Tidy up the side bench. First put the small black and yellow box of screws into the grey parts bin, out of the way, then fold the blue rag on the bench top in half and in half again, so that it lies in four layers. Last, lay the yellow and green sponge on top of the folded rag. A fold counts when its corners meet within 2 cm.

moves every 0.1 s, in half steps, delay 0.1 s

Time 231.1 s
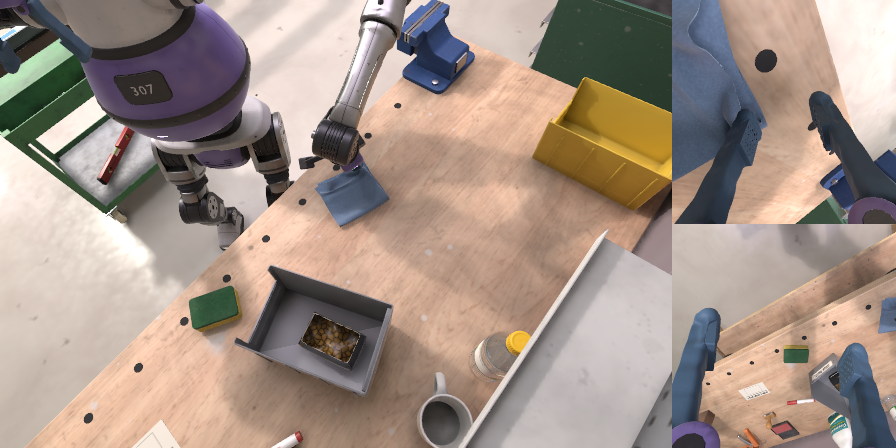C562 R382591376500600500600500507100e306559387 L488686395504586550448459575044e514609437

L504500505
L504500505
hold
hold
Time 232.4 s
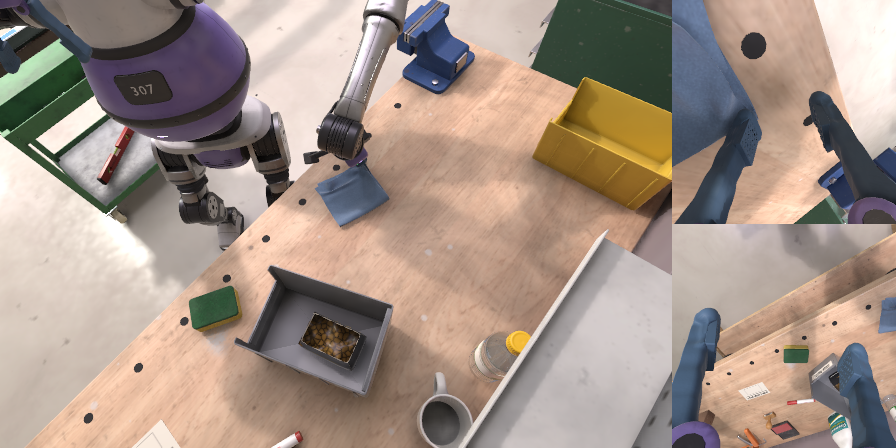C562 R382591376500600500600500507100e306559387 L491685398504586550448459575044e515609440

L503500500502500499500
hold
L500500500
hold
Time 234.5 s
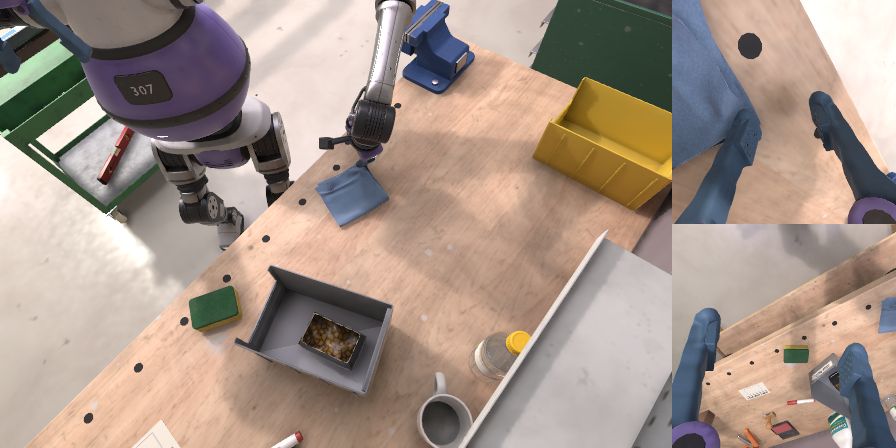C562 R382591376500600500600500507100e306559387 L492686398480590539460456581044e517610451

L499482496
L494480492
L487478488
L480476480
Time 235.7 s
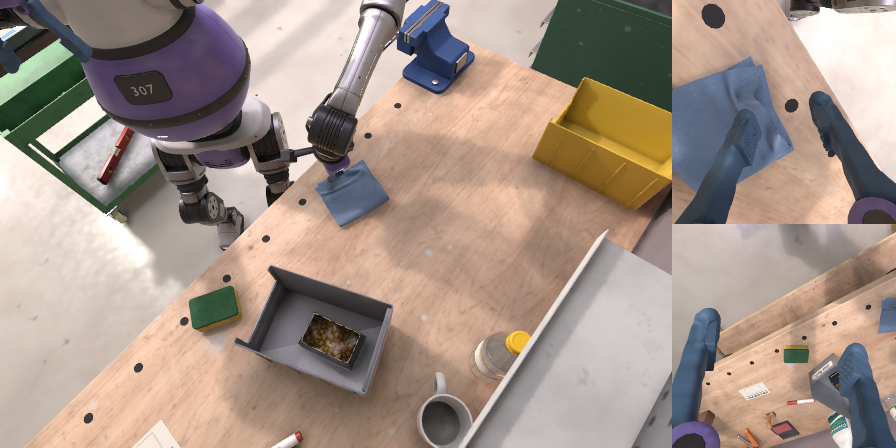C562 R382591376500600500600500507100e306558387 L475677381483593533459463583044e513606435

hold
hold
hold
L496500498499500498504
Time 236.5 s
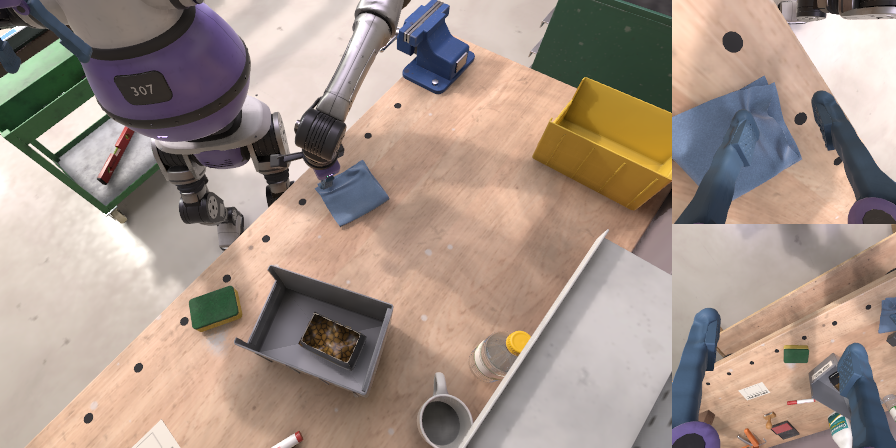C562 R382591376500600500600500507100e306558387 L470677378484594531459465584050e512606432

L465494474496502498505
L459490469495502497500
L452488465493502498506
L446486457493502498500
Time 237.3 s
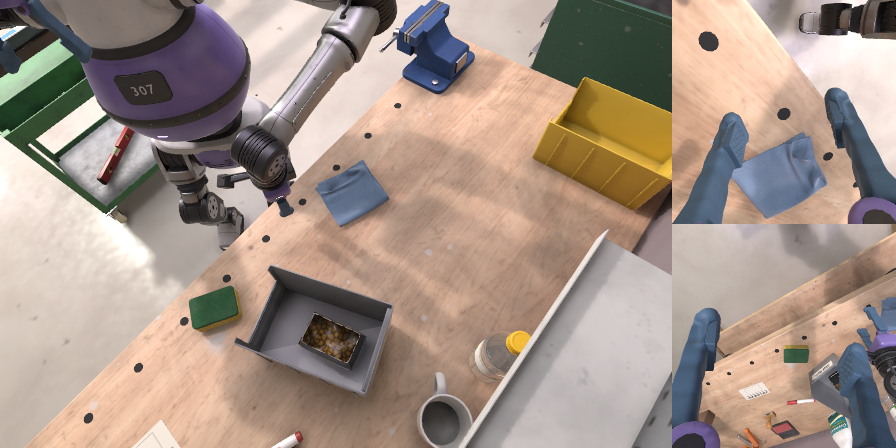C562 R382591376500600500600500507100e307559387 L448673360489597523461475589075e500603411

L436490433490502498507
L438496432490504498500
L439496431490504498506
L446498430489504496500
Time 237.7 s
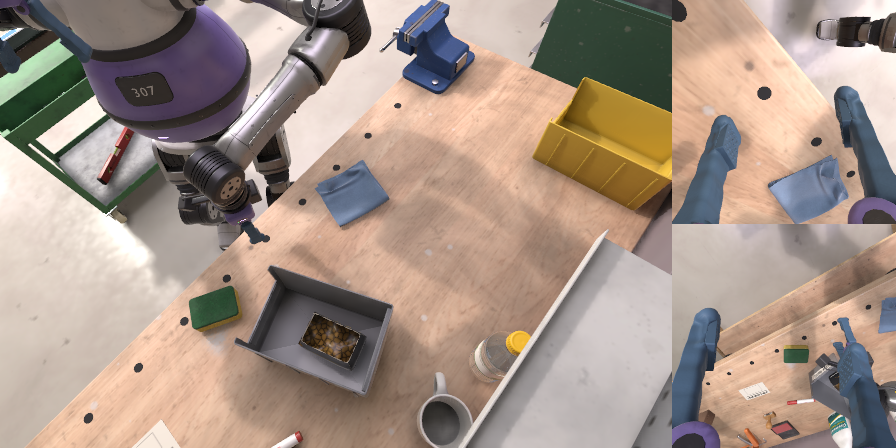C562 R382591376500600500600500507100e307559387 L433671345492598516463482591088e487602397

L455498428489502496506
L462496430490502498500
L467496433490504498500
L472502435492504496500
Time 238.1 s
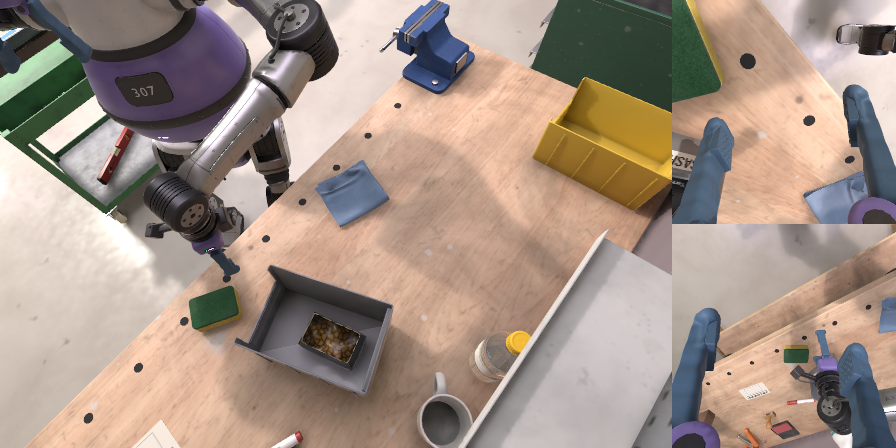C562 R382591376500600500600500507100e307559387 L424670329494599510465489593094e473603388

L477506438492502496500
L482508442492502496500
L488508445492502496505
L493510454492502496500
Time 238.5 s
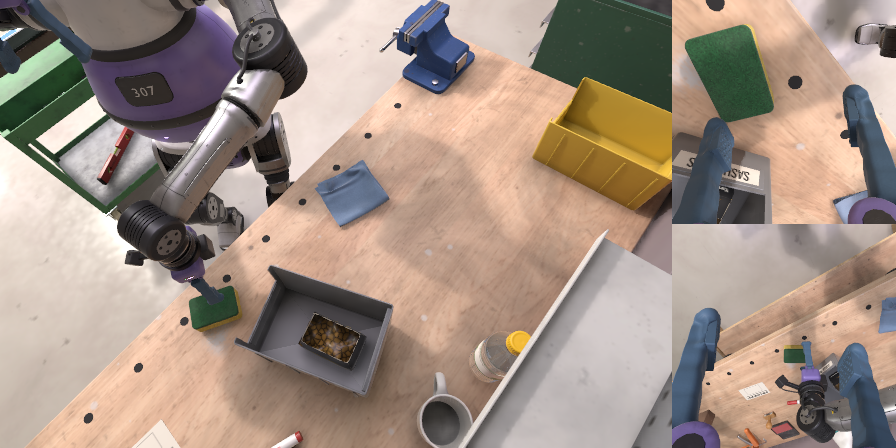C562 R382591376500600500600500507100e307559387 L420671316497600505466494594094e460605383

L493512461493502498500
L497510469494502500500
L498508476496502498497
L499506483
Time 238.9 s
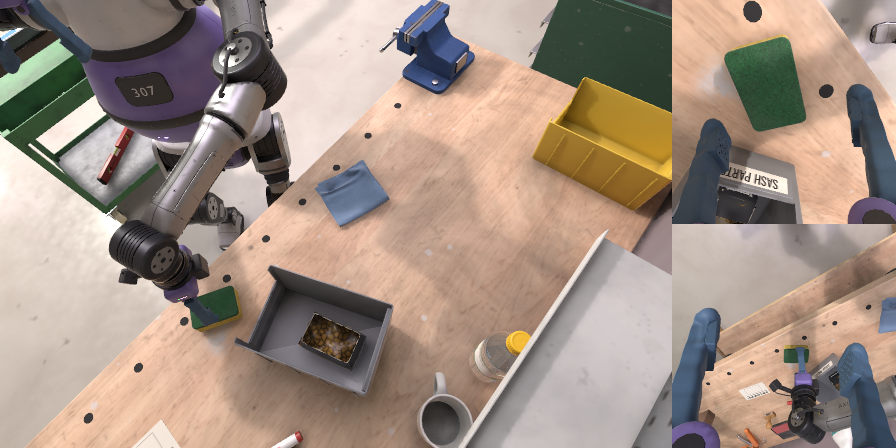C562 R382591376500600500600500507100e307559387 L418673309498600501468498595099e453608380

L498502488497500500500
L499500493497500500500
L500500497
hold
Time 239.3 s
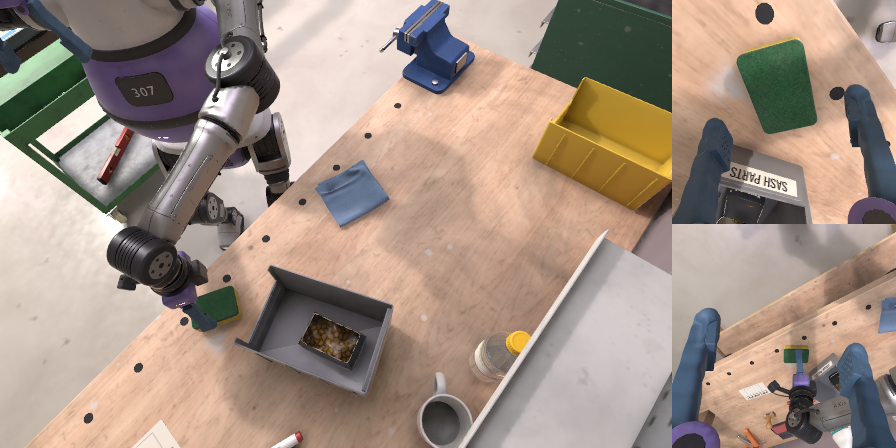C562 R382591376500600500600500507100e307559387 L418674307499600500468499595096e451609380

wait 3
L500502500
L500508500500500500503
L502516499500500500503
L502520499500500500496
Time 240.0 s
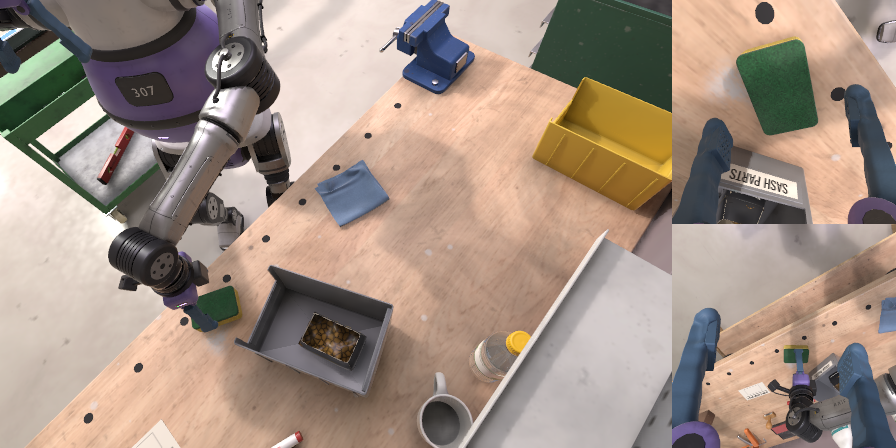C562 R382591376500600500600500507100e307559387 L418676307498600500468500595098e451610380

L499526498
L497532497500500500491
L499532498
L502532499500502500496
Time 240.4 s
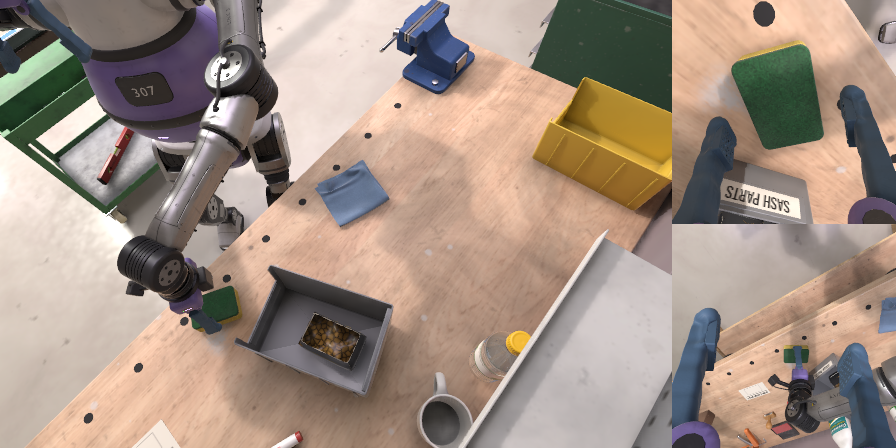C562 R382591376500600500600500507100e307559387 L418682307498600500468499595090e449613380

L502530499
L500526500500500500496
L500518500
L502510499
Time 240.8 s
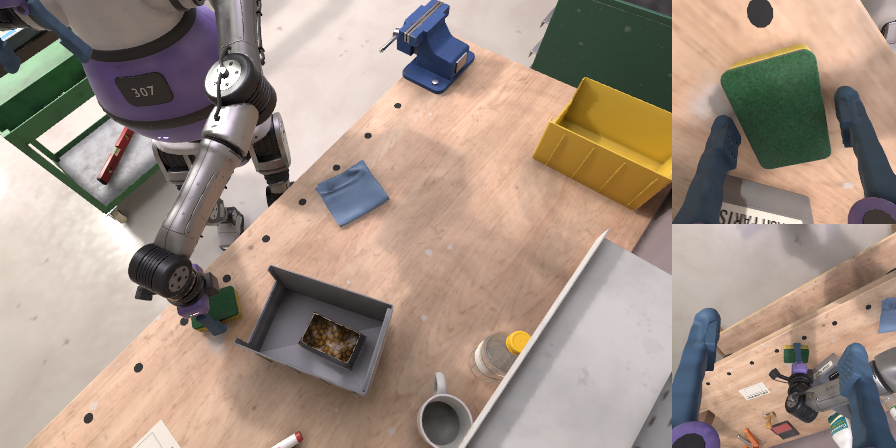C562 R382591376500600500600500507100e307559387 L418688307498600501469499595082e447617380

L502504499
L500502500
L500500500499500498490
hold
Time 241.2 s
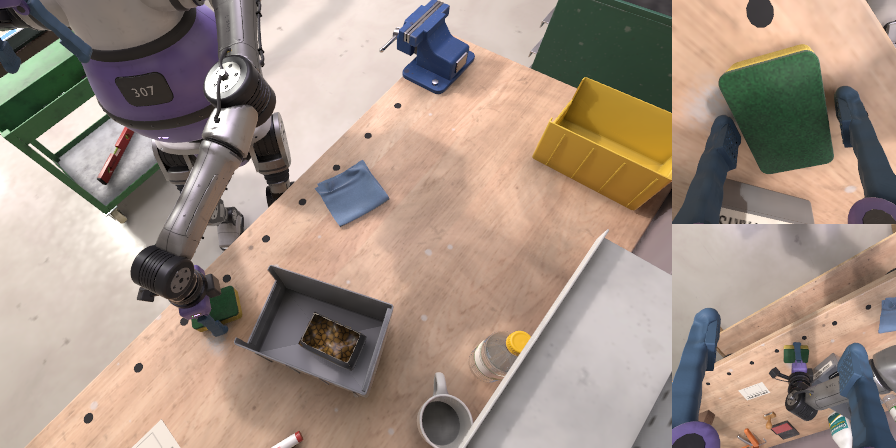C562 R382591376500600500600500507100e307559387 L418688307499600500469500595072e447617380

L500500500500500500500
hold
L500500500500500500490
hold
hold
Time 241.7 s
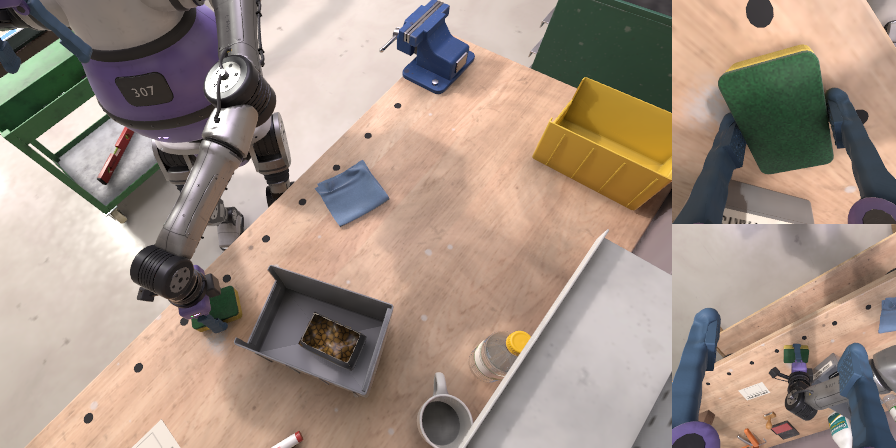C562 R382591376500600500600500507100e307559387 L418688307499600500469500595062e447617380

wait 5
L500500500500500500492
hold
hold
hold
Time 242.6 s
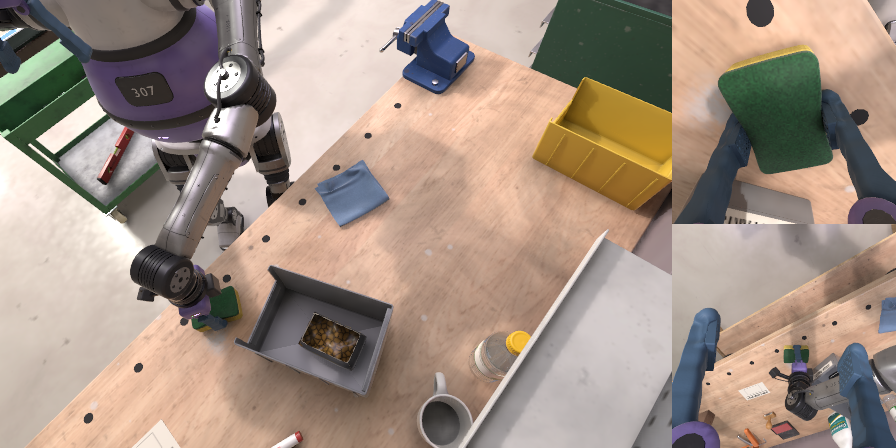C562 R382591376500600500600500507100e307559387 L418688307499600500469500595055e447617380

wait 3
L500498500
L500492500
L500488500
L500484503
L500480503500498500500
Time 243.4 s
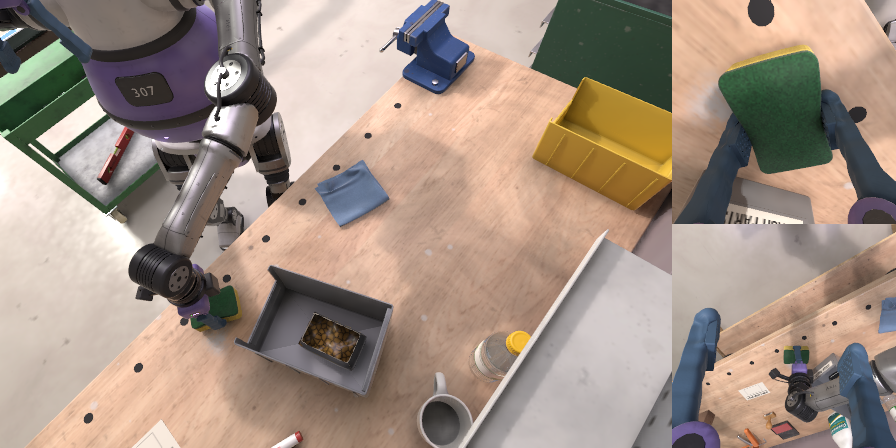C562 R382591376500600500600500507100e307559387 L418686307499600500469500595055e449615380

L500476506
L501474510501498502500
L502472514
L500474518500498500500
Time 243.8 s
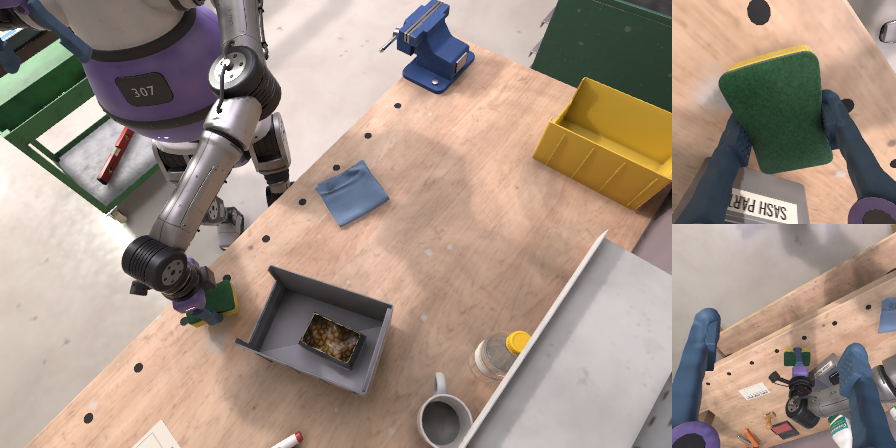C562 R382591376500600500600500507100e307559387 L419681309498600500467499594055e453611380

L502474524500496500500
L503476529
L507478536500498500500
L511478541502496499500
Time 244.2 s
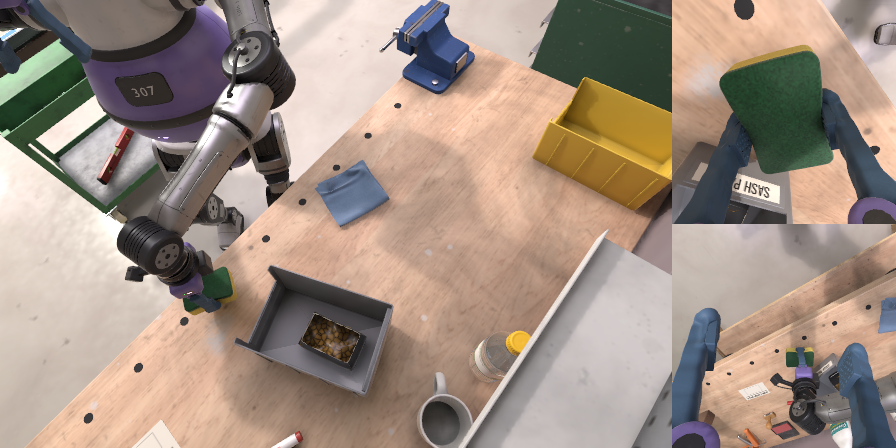C562 R382591376500600500600500507100e307559387 L419675314499600499466500594055e462607383

L517480546503496500500
L524480550501496502500
L529482556
L536482561500498500500
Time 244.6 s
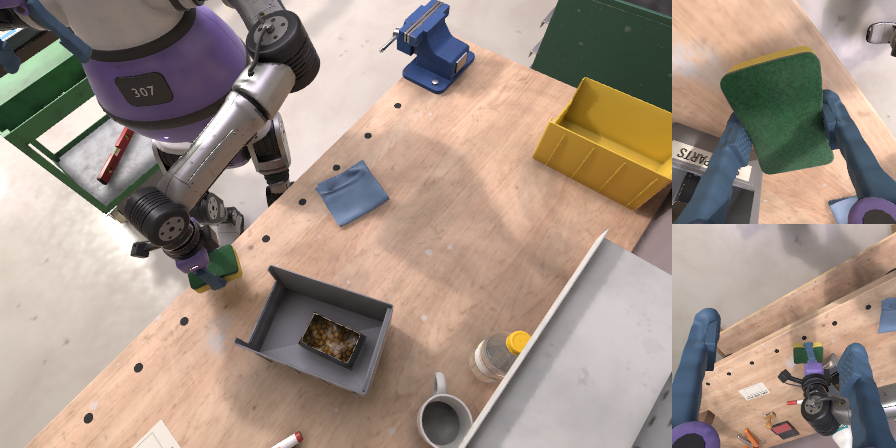C562 R382591376500600500600500507100e307559387 L423671325499600499463500593055e474602389

L544484562502496499500
L550486560503496500500e561482545
L556494560503496500500
L561498561503496500500
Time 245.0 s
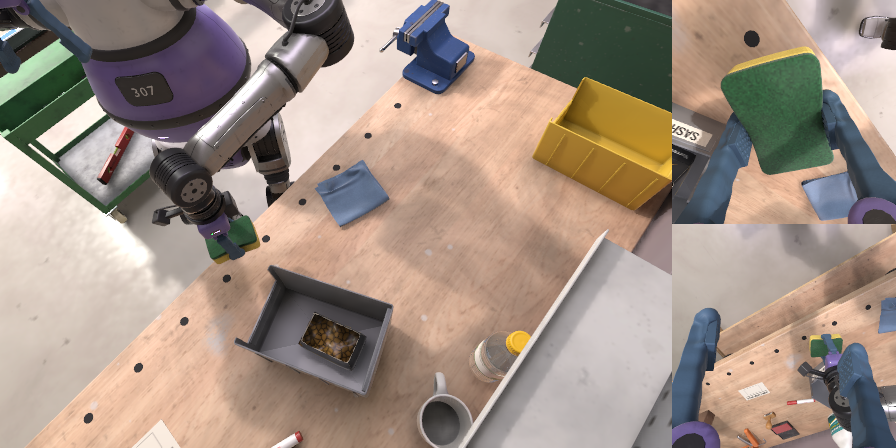C562 R382591376500600500600500507100e306559387 L433667339499600499460500592055e488599399

L567502561503496500500
L570500559500496500500
L570500556500496500500
L572502555
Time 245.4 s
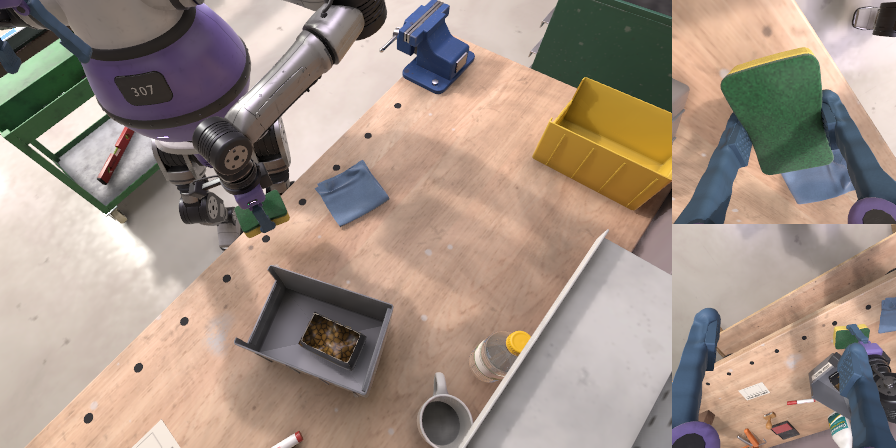C562 R382591376500600500600500507100e306559387 L448667352499600499458500591055e502600414

L571506550503496500500
L569506541
L566506536502496499500
L564508530
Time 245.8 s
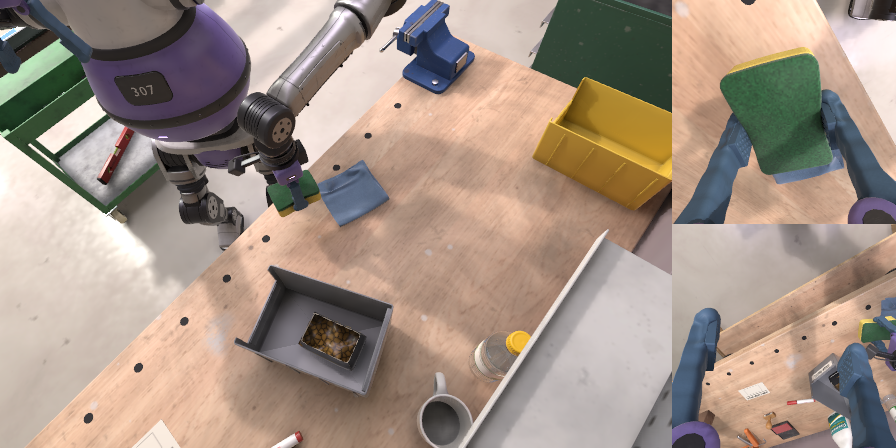C562 R383591376500600500600500507100e306559387 L464668362498600500455499589055e511603429

L559510526500496500500
L556512523500496500500
L551514520
L543516514502498499500
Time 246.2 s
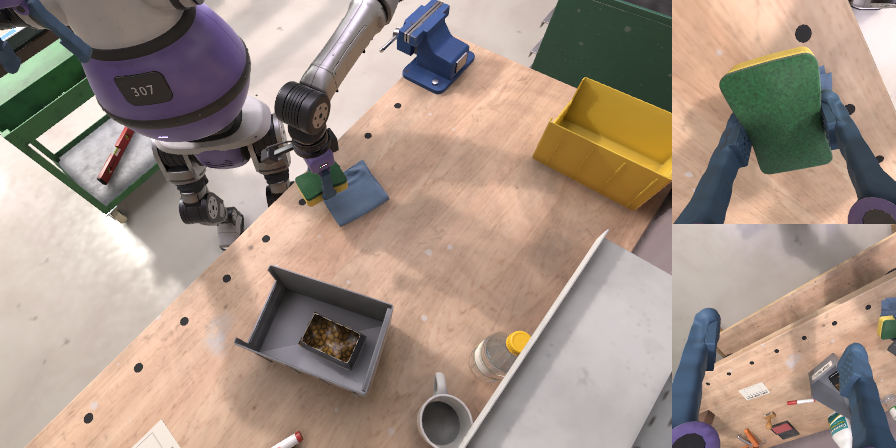C562 R382591376500600500600500507100e306559387 L477671368498600499453500588055e514605440

L535518510502496499500
L529518507
L522518505500498500500
L518518506
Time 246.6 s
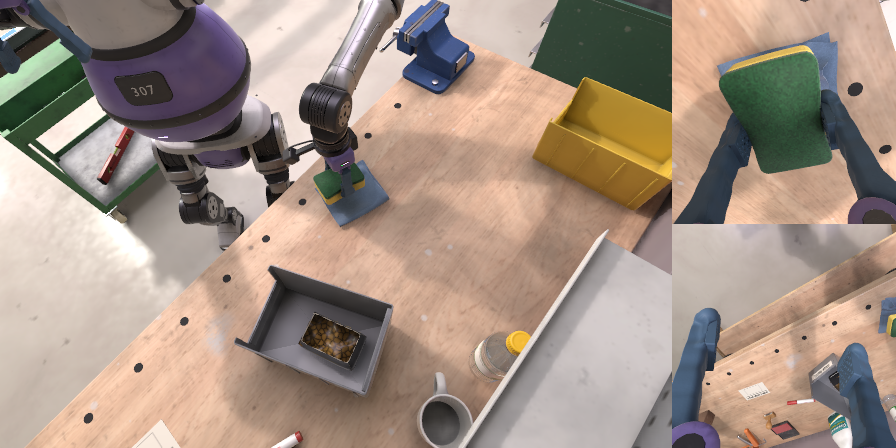C562 R382591376500600500600500507100e306559387 L485675370498600500451499587055e515607443

L513518503499498498500
L510516499499498498500
L507514499500498500500
L503514500
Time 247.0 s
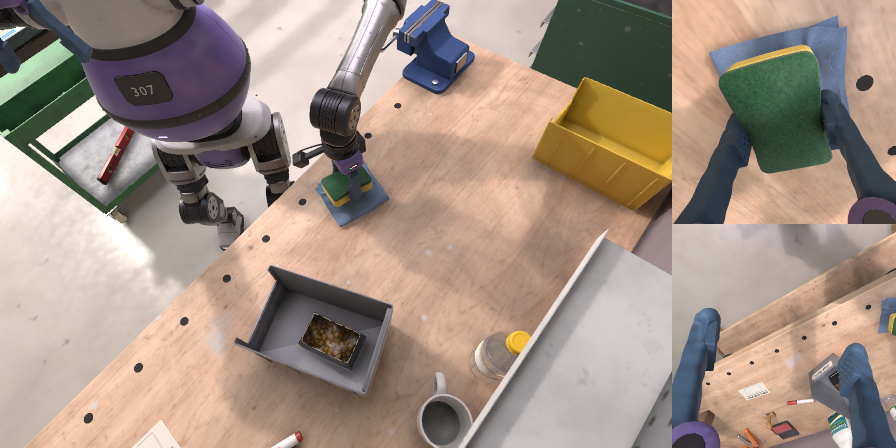C562 R382591376500600500600500507100e306559387 L487679371499600500450500587055e516607444

L498510501
L498506501
hold
L500502500500498500500
